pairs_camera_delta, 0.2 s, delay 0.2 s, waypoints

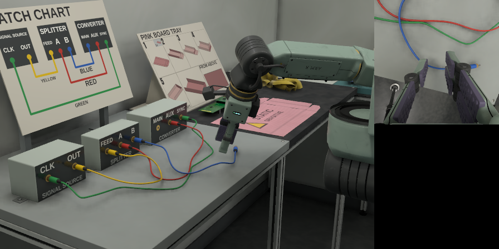R 92 40 1221, -20 75 63, 15 -61 78, 28. Camera 489, 0 -95 -31

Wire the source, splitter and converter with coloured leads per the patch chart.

position x=+6 y=-9 z=+9 rotation rx=+0.5 ry=+8.3 rz=+5.3
